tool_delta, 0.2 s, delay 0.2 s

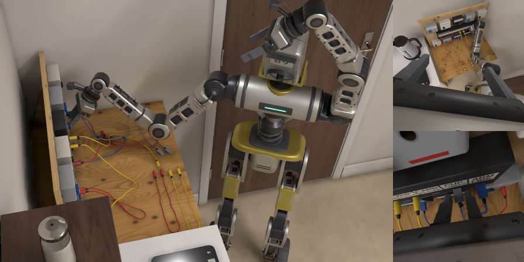R -420 1488 1502, -57 81 -15, -26 0 96, 26. L 196 911 1232, -73 67 14, 29 12 95, 110. Base. Camera 1646, 3 71 70, 100 -5 0

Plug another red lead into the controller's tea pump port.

R495500488499500502499 L500500500 B500500500
